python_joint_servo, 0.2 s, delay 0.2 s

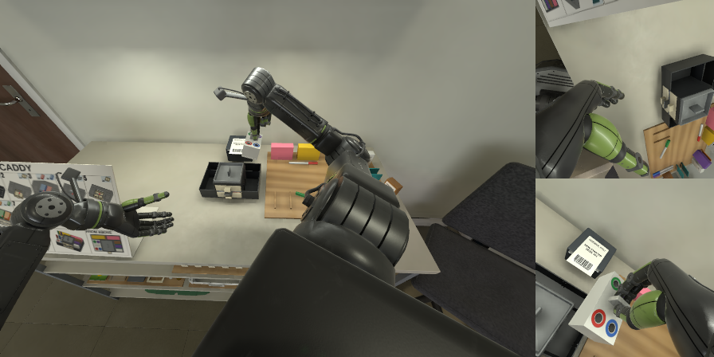R joints 13 65 12 108 41 -106 60, 407 -534 227, -2 9 -100, 52 -85 -9, 2, tips 16 38 124, 24 55 125, 7 54 126, -10 43 56, -22 42 51. L joints 66 3 -67 66 92 -74 109, 465 -177 178, -46 -85 -24, -27 -12 95, 96, tips 15 12 123, 21 -106 124, 4 -106 125, -13 -107 122, -28 -104 102. Torso joints 452. Base. Head -58 47. Camera 66 -71 620, 36 -58 -73, -85 -53 0
right.servo_j([0.228, 1.134, 0.209, 1.888, 0.711, -1.846, 1.048])
right.gripper.move(0.002)
right.move_thumb(0.016, 0.038, 0.124)
right.move_index(0.024, 0.055, 0.125)
right.move_middle(0.007, 0.054, 0.126)
right.move_ring(-0.010, 0.043, 0.056)
right.move_little(-0.022, 0.042, 0.051)
left.servo_j([1.160, 0.056, -1.172, 1.161, 1.598, -1.293, 1.906])
left.gripper.move(0.096)
left.move_thumb(0.015, 0.012, 0.123)
left.move_index(0.021, -0.106, 0.124)
left.move_middle(0.004, -0.106, 0.125)
left.move_ring(-0.013, -0.107, 0.122)
left.move_little(-0.028, -0.104, 0.102)
torso.move(0.452)
base.move(0.000, 0.000, 0.000)
head.move(-1.012, 0.821)

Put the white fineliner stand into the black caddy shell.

right.servo_j([0.774, 0.972, -0.383, 1.769, 0.557, -2.006, 1.133])
right.gripper.move(0.000)
right.move_thumb(0.018, 0.066, 0.112)
right.move_index(0.022, 0.043, 0.120)
right.move_middle(0.005, 0.040, 0.117)
right.move_ring(-0.011, 0.043, 0.056)
right.move_little(-0.021, 0.041, 0.051)
left.servo_j([1.160, 0.057, -1.172, 1.163, 1.598, -1.292, 1.907])
